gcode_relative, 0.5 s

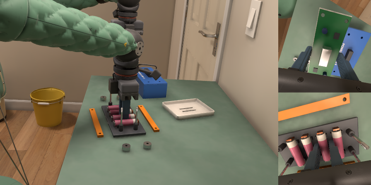R 648 -351 25, 0 0 -100, 19 -98 0, 21. L 661 -51 133, 0 0 -100, 98 21 -1, 57. Camera 599 -1126 416, 11 92 -38, 99 -9 7

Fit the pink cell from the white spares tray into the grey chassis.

T1 G91 G1 X0.4 Y-0.1 Z17.4
T2 G91 G1 X-0.4 Y0.4 Z0.3 A0.0 B0.0 C0.0 S54.7
